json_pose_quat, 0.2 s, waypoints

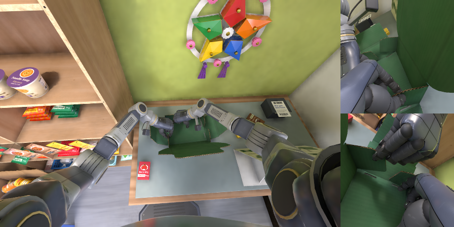R 515 -104 895, 1 0 -100, 23 97 0, 56, tips 12 0 125, 16 99 125, 6 44 74, -10 40 66, -22 39 60. L 441 -29 929, -21 -8 -97, -4 100 -7, 0, tips 17 -40 123, 17 -51 125, 6 -45 63, -10 -42 56, -22 -42 51. Base. Head -6 57. Camera 104 -8 1687, 54 -5 -84, -10 -99 0
{"right": {"position": [0.515, -0.104, 0.895], "rotation": [0.004, 0.116, 0.993, 0.002], "gripper": 0.056, "thumb": [0.012, 0.000, 0.125], "index": [0.016, 0.099, 0.125], "middle": [0.006, 0.044, 0.074], "ring": [-0.010, 0.040, 0.066], "little": [-0.022, 0.039, 0.060]}, "left": {"position": [0.441, -0.029, 0.929], "rotation": [0.108, 0.018, -0.993, 0.039], "gripper": 0.000, "thumb": [0.017, -0.040, 0.123], "index": [0.017, -0.051, 0.125], "middle": [0.006, -0.045, 0.063], "ring": [-0.010, -0.042, 0.056], "little": [-0.022, -0.042, 0.051]}, "base": [0.000, 0.000, 0.000], "head": [-0.100, 0.999]}

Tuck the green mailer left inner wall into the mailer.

{"right": {"position": [0.510, -0.126, 0.927], "rotation": [0.004, 0.151, 0.989, 0.006], "thumb": [0.014, -0.002, 0.125], "index": [0.015, 0.096, 0.125], "middle": [0.006, 0.044, 0.075], "ring": [-0.010, 0.040, 0.067], "little": [-0.021, 0.039, 0.060]}, "left": {"position": [0.437, -0.027, 0.920], "rotation": [0.106, 0.018, -0.994, 0.035], "thumb": [0.019, -0.070, 0.108], "index": [0.023, -0.020, 0.107], "ring": [-0.011, -0.042, 0.057], "little": [-0.021, -0.041, 0.052]}}
